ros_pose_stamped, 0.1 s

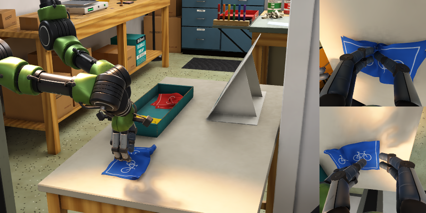R 535 -94 81, 0 16 -99, 1 -99 -16, 28, tips 0 -23 145, 12 22 147, -12 22 147. L 472 0 24, 6 -31 -95, -1 95 -31, 0, tips 0 12 144, 12 -5 145, -12 -3 146. Base. Camera 1007 -1136 621, -32 89 -34, 94 33 -1
right_pose: {position: {x: 0.5349, y: -0.0942, z: 0.0805}, orientation: {x: -0.997, y: -0.005, z: 0.001, w: 0.080}}
right_gripper: {position: 0.0285}
right_thumb: {thumb_x: 0.0000, thumb_y: -0.0232, thumb_z: 0.1451}
right_index: {index_x: 0.0115, index_y: 0.0224, index_z: 0.1470}
right_middle: {middle_x: -0.0115, middle_y: 0.0224, middle_z: 0.1470}
left_pose: {position: {x: 0.4724, y: -0.0004, z: 0.0236}, orientation: {x: -0.012, y: 0.987, z: -0.157, w: 0.030}}
left_gripper: {position: 0.0000}
left_thumb: {thumb_x: 0.0000, thumb_y: 0.0122, thumb_z: 0.1439}
left_index: {index_x: 0.0115, index_y: -0.0051, index_z: 0.1450}
left_middle: {middle_x: -0.0115, middle_y: -0.0027, middle_z: 0.1456}
base: {forward: 0.0000, left: 0.0000, turn_left: 0.000}

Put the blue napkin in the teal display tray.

right_pose: {position: {x: 0.5364, y: -0.0568, z: 0.0730}, orientation: {x: -0.999, y: -0.005, z: 0.002, w: 0.052}}
right_gripper: {position: 0.0280}
right_thumb: {thumb_x: 0.0000, thumb_y: -0.0228, thumb_z: 0.1456}
right_index: {index_x: 0.0115, index_y: 0.0221, index_z: 0.1472}
right_middle: {middle_x: -0.0115, middle_y: 0.0227, middle_z: 0.1468}
left_pose: {position: {x: 0.4722, y: 0.0002, z: 0.0250}, orientation: {x: -0.017, y: 0.971, z: -0.234, w: 0.051}}
left_thumb: {thumb_x: 0.0000, thumb_y: 0.0043, thumb_z: 0.1403}
left_index: {index_x: 0.0115, index_y: 0.0007, index_z: 0.1423}
left_middle: {middle_x: -0.0115, middle_y: 0.0041, middle_z: 0.1426}
base: {forward: 0.0000, left: -0.0002, turn_left: 0.000}
